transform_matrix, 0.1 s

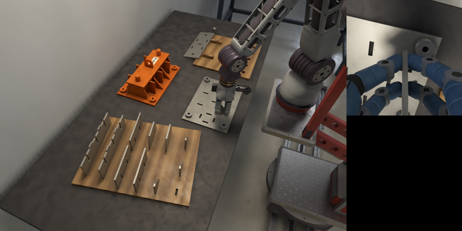R 569 253 75, 0 0 -100, -24 97 0, 0, tips 19 -6 146, 18 9 147, -18 7 146, -18 -8 146. Base. Camera 469 967 840, 27 -60 -75, -92 -40 0
matrix: -0.970 -0.242 0.003 0.569 -0.242 0.970 0.003 0.253 -0.003 0.003 -1.000 0.075; gripper: 0.000; thumb: 0.019 -0.006 0.146; index: 0.018 0.009 0.147; middle: -0.018 0.007 0.146; ring: -0.018 -0.008 0.146
base: 0.000 0.000 0.000

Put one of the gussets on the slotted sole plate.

matrix: -0.997 -0.080 0.002 0.564 -0.080 0.997 0.003 0.215 -0.002 0.002 -1.000 0.064; thumb: 0.019 0.017 0.132; index: 0.018 -0.025 0.125; middle: -0.018 -0.024 0.126; ring: -0.018 0.023 0.126
